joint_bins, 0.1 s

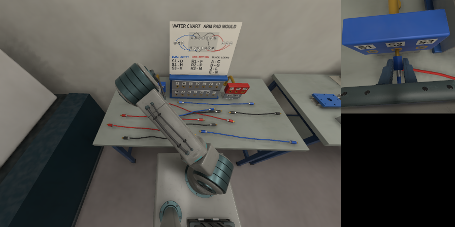R joints -57 48 -35 100 27 10 14, 635 269 902, 56 -2 -83, -3 -100 0, 19. Torso joints 536. Base. Head 0 55. Camera -5 150 1537, 57 0 -82, 0 -100 0

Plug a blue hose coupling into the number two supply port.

127 128 127 128 128 128 128 0 128 128 128 128 128 128
